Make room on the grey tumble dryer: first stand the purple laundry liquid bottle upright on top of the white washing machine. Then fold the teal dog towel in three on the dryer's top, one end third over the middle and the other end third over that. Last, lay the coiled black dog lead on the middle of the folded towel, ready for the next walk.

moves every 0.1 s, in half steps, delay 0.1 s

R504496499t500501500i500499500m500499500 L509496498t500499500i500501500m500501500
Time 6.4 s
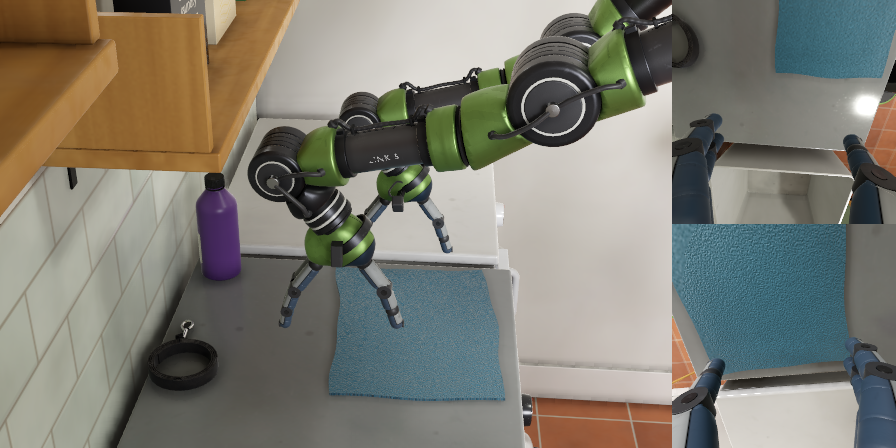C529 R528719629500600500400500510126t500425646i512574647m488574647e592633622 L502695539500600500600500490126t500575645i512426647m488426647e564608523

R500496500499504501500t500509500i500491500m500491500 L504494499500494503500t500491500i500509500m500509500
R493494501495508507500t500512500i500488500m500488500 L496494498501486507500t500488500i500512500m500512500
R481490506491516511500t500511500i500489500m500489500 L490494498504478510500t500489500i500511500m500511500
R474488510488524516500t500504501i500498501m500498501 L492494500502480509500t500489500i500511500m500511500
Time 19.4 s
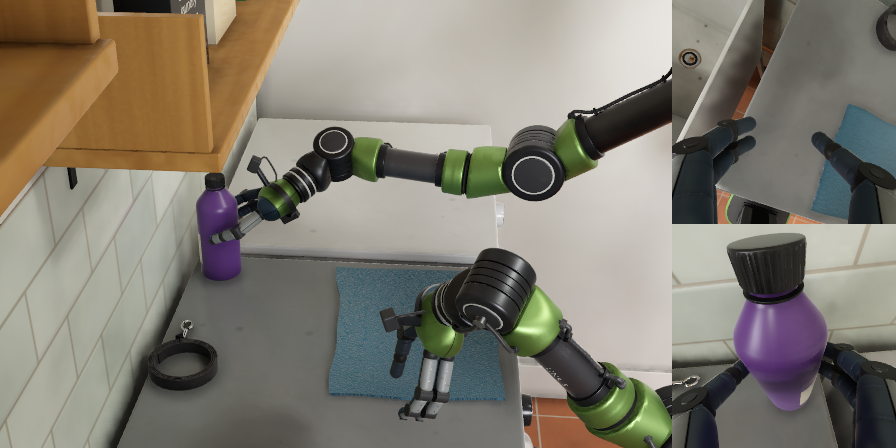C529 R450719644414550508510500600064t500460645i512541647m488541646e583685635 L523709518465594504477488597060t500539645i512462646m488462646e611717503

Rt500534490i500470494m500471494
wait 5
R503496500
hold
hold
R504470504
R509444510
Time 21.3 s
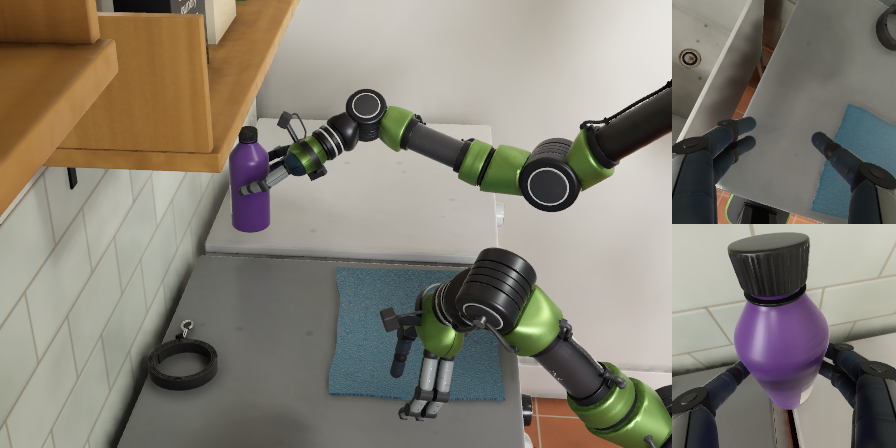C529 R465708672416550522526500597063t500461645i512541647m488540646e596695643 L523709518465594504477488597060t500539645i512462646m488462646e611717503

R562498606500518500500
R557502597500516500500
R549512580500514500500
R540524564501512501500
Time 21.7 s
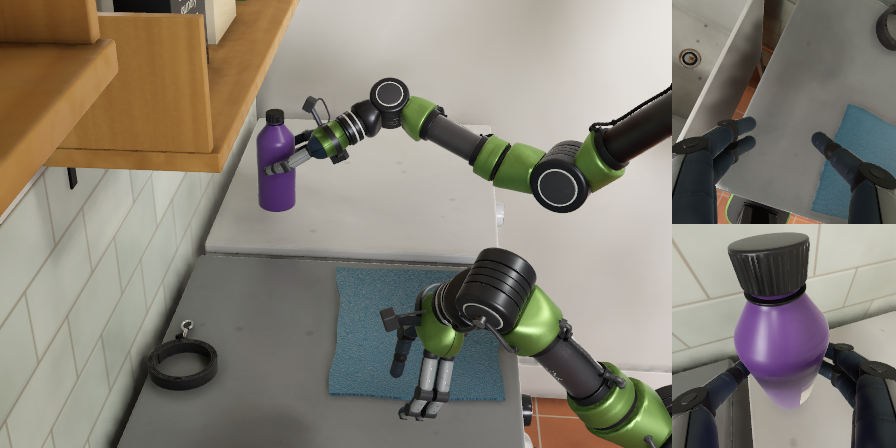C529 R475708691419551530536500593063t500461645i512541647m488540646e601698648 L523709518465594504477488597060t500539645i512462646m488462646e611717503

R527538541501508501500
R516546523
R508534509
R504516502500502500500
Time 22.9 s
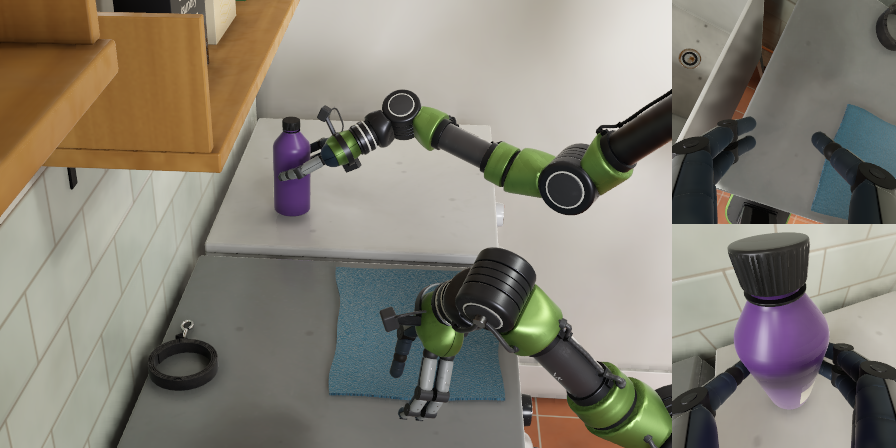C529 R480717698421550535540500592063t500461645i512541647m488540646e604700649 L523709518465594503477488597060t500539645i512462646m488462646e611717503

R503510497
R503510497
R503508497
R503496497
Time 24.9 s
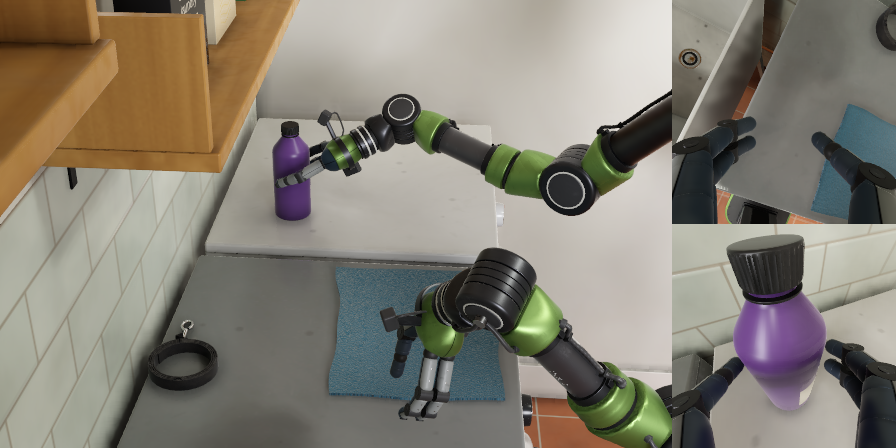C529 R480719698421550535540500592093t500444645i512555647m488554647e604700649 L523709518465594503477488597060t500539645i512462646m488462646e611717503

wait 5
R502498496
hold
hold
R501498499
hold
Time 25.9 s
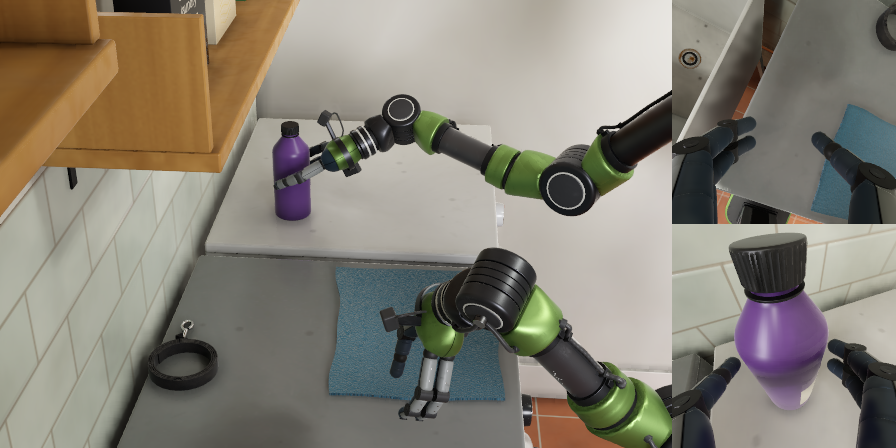C529 R480719698421550535540500592095t500443646i512555647m488555647e604700649 L523709518465594503477488597060t500539645i512462646m488462646e611717503

hold
R523484490 L509502519501502501500t500498500i500502500m500502500
R546470479 L515506543501504501500t500490500i500510500m500510500
R575454464499498499500 L525510575504508502500t500492499i500506500m500506500
R591448452496496496500 L530510598506510503500t500498500i500502500m500502500
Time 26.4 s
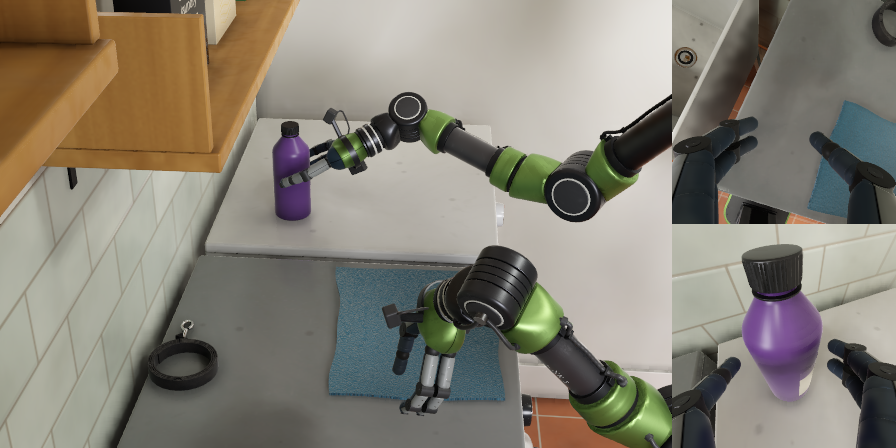C529 R486715695421550534540500592095t500443646i512555647m488555647e609704646 L525710524465594505479487597048t500533645i512468647m488468647e613718505

R595460432488490490500 L535514615506512503500t500499500i500501500m500501500
R587478417481486482500t500503500i500497500m500496500 L537516621506512503500t500487497i500510498m500510498
R572500410474480478500t500511500i500489500m500488500 L537518623507512505500t500497500i500503500m500503500
R558514409473478473500t500511500m500488500 L537518623507512505500t500492498i500506499m500506499
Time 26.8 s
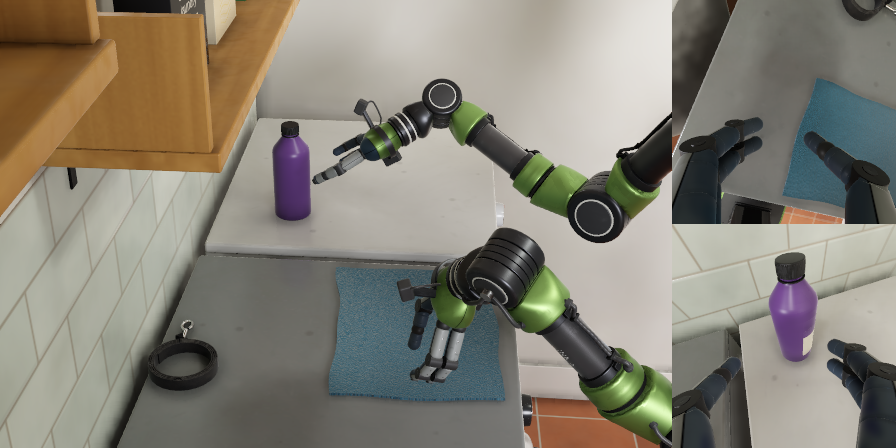C529 R501711682423559524534506594089t500446646i512552647m488552647e617711642 L531713545464593510486484598035t500525644i512473646m488473646e619720510

R548522410470476473500t500511500i500489500m500488500 L537516623507512505500t500504502i500499501m500499501
R543526411469476472500t500511500i500489500m500488500 L540516623507512505500
R541526411469476472500t500511500i500488500m500488500 L539516622507512505500
R541526411469476472500t500512500i500488500m500488500 L540516623507512505500
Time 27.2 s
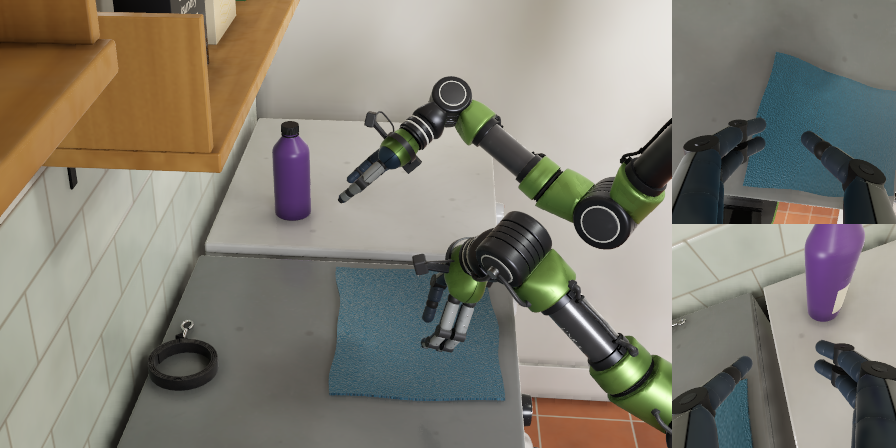C529 R509716667432573502523518596060t500460646i512539647m488537647e618712640 L537716567462591516493480598039t500528646i512472646m488472646e623721515

R542526413471476472500t500504500i500497500m500499500 L537518623507512505500
R542528413470476473500t500509498i500493499m500493499 L537518623507512505500
R542528413470476473500t500504500i500496500m500497500 L537516623508514503500
R542528413469476472500t500509498i500493499m500493499 L539516622508512503500
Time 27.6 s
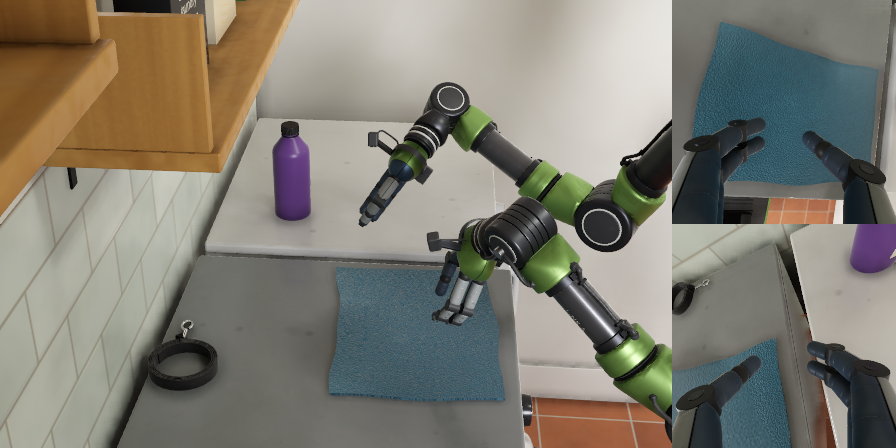C529 R516721651446582480514532594044t500469645i512531647m488530646e618712638 L543719588462590521501477597040t500529646i512472647m488472647e625721520

R540526417471478472500t500520494i500484496m500484496 L539516622508512503500
R536524424474478475500t500505499i500496499m500496499 L539516622507512505500
R528518436480482481500t500495502i500502501m500503501 L537516623507514505500
R520514454484488485500 L537516623507514505500
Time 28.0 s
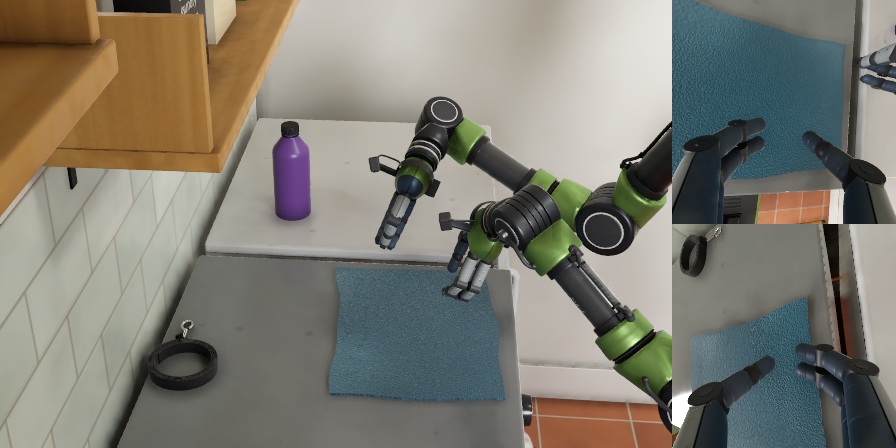C529 R522725638462584461508545589028t500478643i512523645m488523645e618713637 L549722610461588527508474596040t500529646i512472647m488472647e625719526

R511506474t500493502 L537516623507512505500
R508502488 L537516621507512505500
L536514613506512503500
L532512603506510503500
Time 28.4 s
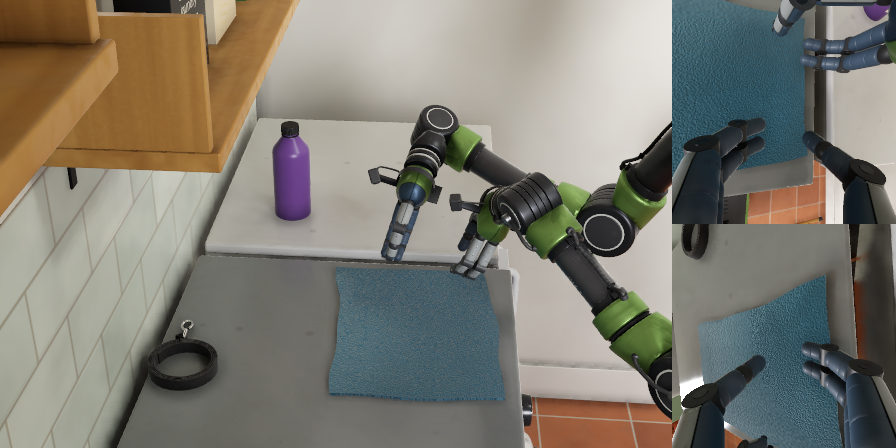C529 R524727635467584457508548587039t500471646i512527647m488528646e618713636 L555726632462586533516471595040t500529646i512472647m488472647e624717535

L525508578506508503500
R500498497 L518506552504506502500
L510502526
hold
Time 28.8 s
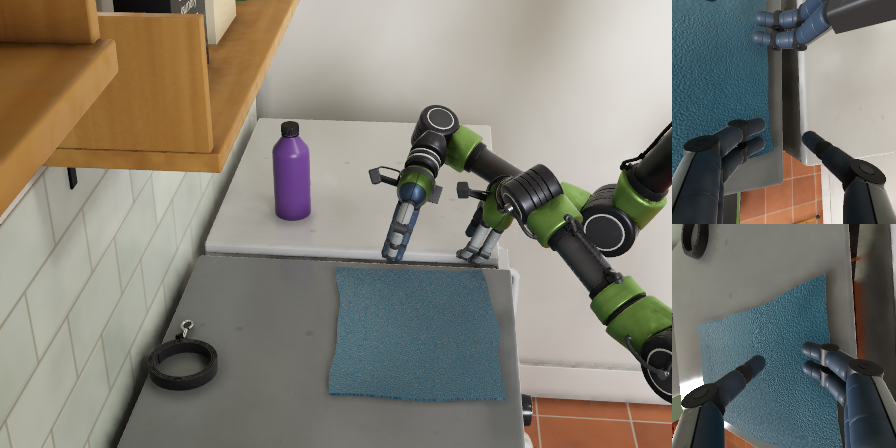C529 R524727635467584457507548587039t500471646i512528647m488528646e618713636 L559727643462585536520470593040t500529646i512472647m488472647e623714540

hold
L501498499
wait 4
L502498496
hold
hold
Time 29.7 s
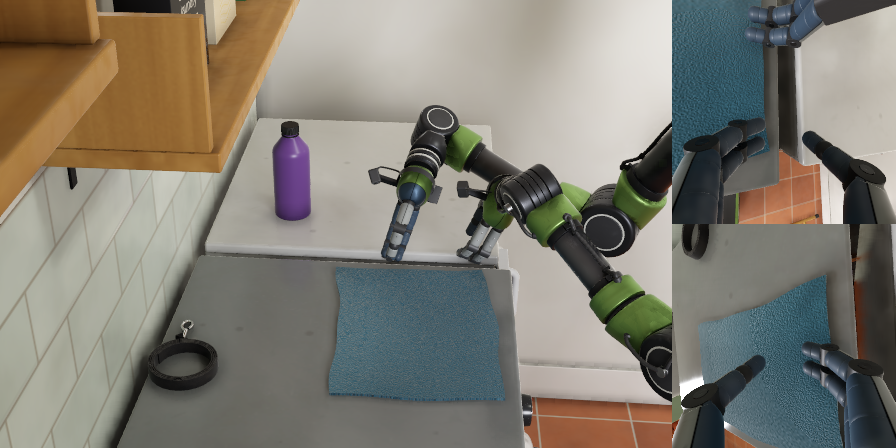C529 R524727635466584457507548587039t500471646i512528647m488528646e618713636 L559727643462585536520469593040t500529646i512472647m488472647e623714540

hold
R501512499 L500512497
R502524496 L501524499
R500534494 L503534497
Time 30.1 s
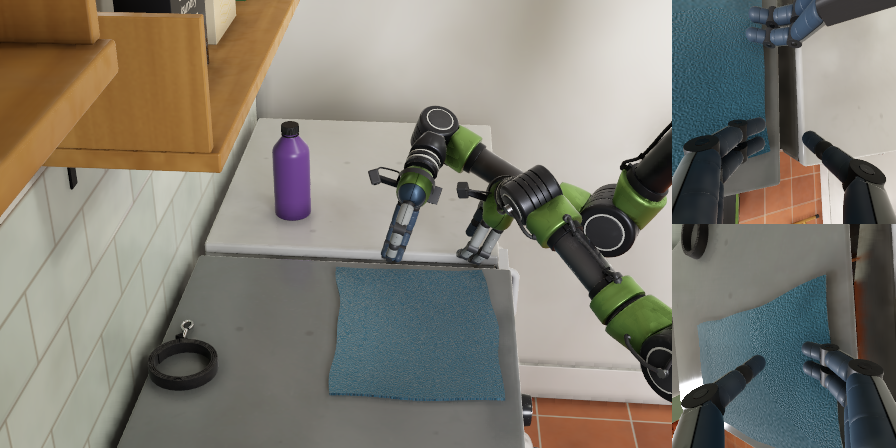C529 R524728635466584457507548587039t500471646i512528647m488528646e618713636 L559729643462585536520469593040t500529646i512472647m488472647e623715540

R502532493500498500500 L503534497503500500500
R502522496 L502524496
hold
R503502497
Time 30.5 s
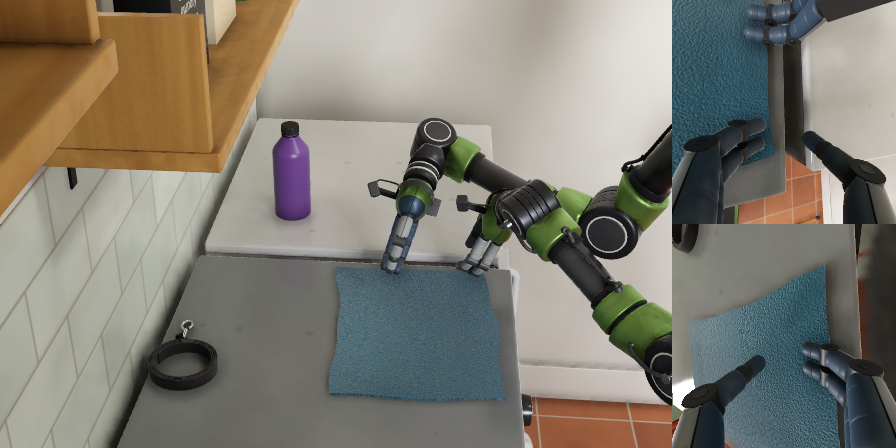C529 R524733634467584456507548587039t500471646i512528647m488528646e619713635 L559734643462585537520468593040t500529646i512472647m488472647e624715538

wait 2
L503498497
R501502499 L503502497
R501506499 L501506499
R501508499 L501510499
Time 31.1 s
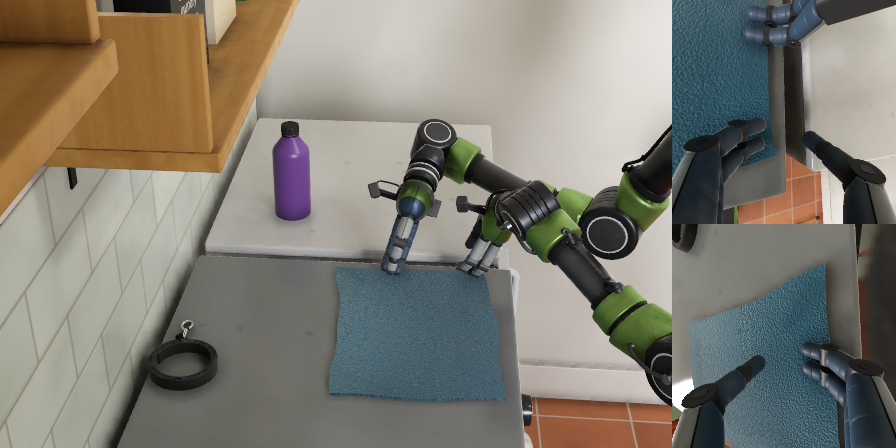C529 R524733634467584456507548587039t500471646i512528647m488528646e619714635 L559734643462585537520468593040t500529646i512472647m488472647e624716538

R501508499 L501510499
R500510497 L501510499
R501498499 L501498499
hold
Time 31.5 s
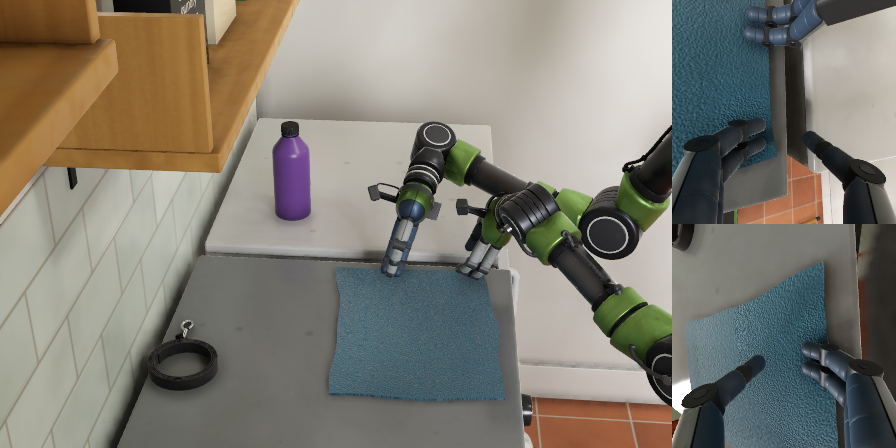C529 R524735634467584456507548587038t500471646i512528647m488526646e619714635 L559735643462585537520468593039t500529646i512472647m488473646e624716538

Rm500503501
Rm500503501 Lm500498501
hold
Rm500503501
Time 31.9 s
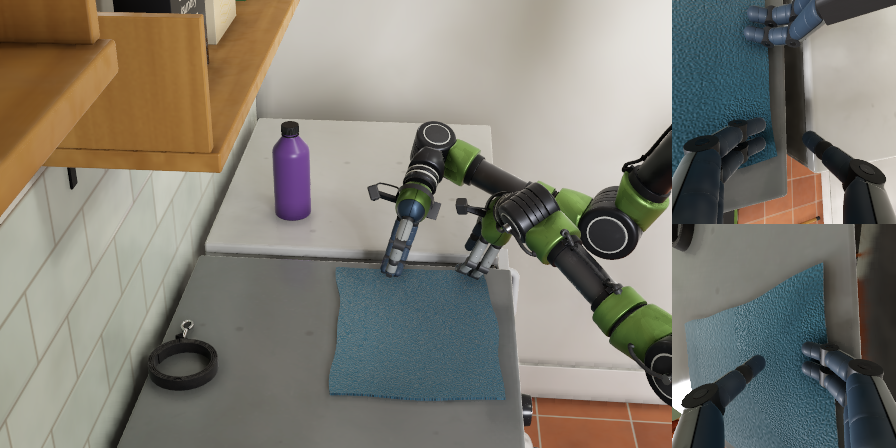C529 R524734634467584456507548587039t500471646i512528647m488527646e619714635 L559735643462585537520468593039t500529646i512472647m488473647e624716538

R502498496m500503501
R509500495500502500500 L503502497
R517502495m500503501 L503504497499500501500
R530502494 Lm500498501
R537502496 L504502499
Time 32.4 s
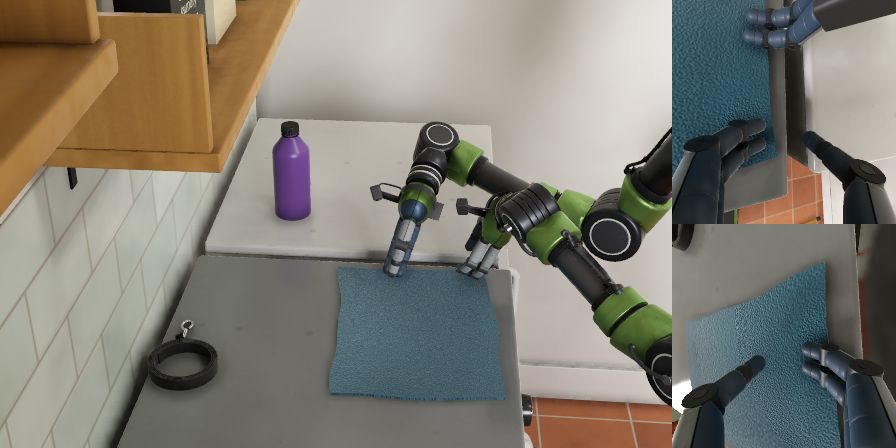C529 R526734634466584457507548587039t500471646i512528647m488527647e621715634 L559735643462585536520469593039t500529646i512472647m488473646e624716538

R540502496 Lm500497501
R538500495m500504501 Lm500496501
R529500496
hold
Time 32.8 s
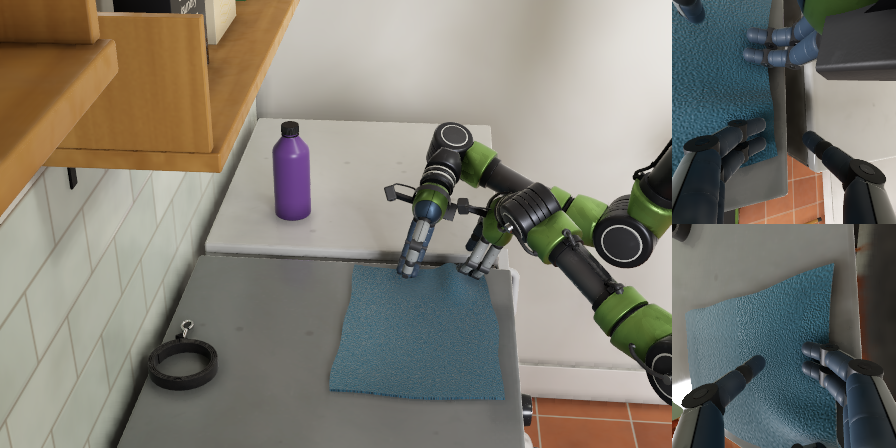C529 R532734633466584457507548587039t500471646i512528647m488527647e626717633 L559735643462585536520469593039t500529646i512472647m488473647e624716538

Rm500505501
Lm500496500
hold
Lm500495500
hold
Rt500498500i500502500m500507500 Lt500502500i500497500m500493501
R500484503499500499500t500497500i500503500m500509500 L500484497t500503500m500493501
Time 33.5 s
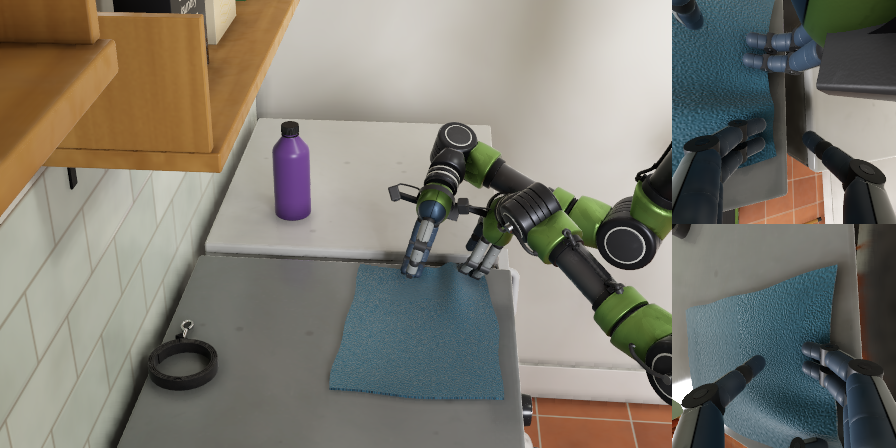C529 R533734633466584457507548587039t500471646i512528647m488527647e626717632 L559735643462585536520469593040t500529646i512472646m488472646e624716538

R494466508 L500464497499500499500i500496500m500492501
R470460530493498495500m500508501 L496456498492496497500
R445468553489496491500m500500501 L494462500482494495500i500499500m500501500
R429480571485494489500m500496500 L492478500471490494500m500504500
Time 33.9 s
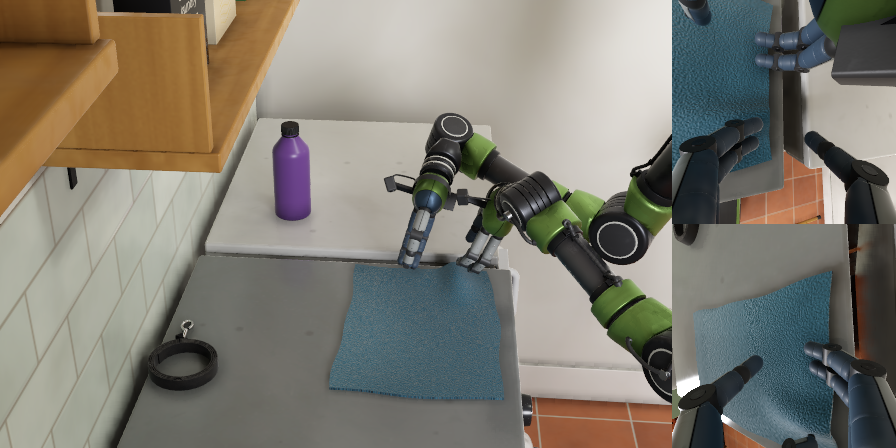C529 R528729637469583453508551586047t500468646i512530647m488536647e620714637 L558729643463587532518473595048t500532646i512469646m488465647e622714541

R426486576484492488500 L486490499464488493500i500501500
R436488567486494491500 L483498499459486491500
R451490550490496493500 L485500498458484490500
R472492529496498496500m500499500 L485500498457484491500
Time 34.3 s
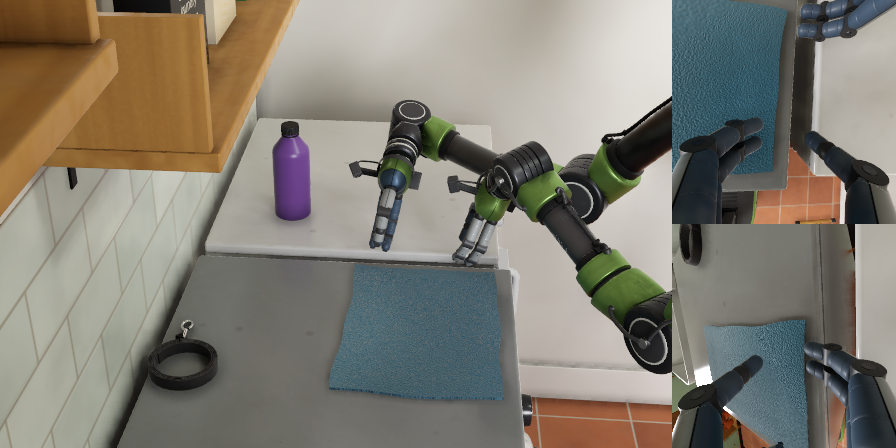C529 R517728649477580445508558581045t500468646i512530647m488531647e605701648 L555729643466594508510495599046t500532646i512469646m488469647e617707552

R488494511 L486500497457484491500
L485500498457484491500
L485502498458486490500
L487508498465488491500
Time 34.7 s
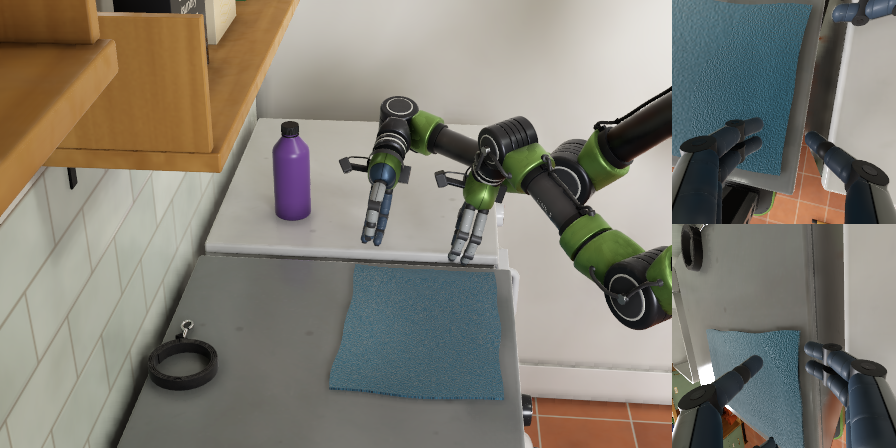C529 R515727651478580444508559581045t500468646i512530647m488531647e602698650 L553730642472594481501520598045t500532646i512469646m488469647e612695564

L490518495472490493500
L495532491482494498500
L498538491
L502532493
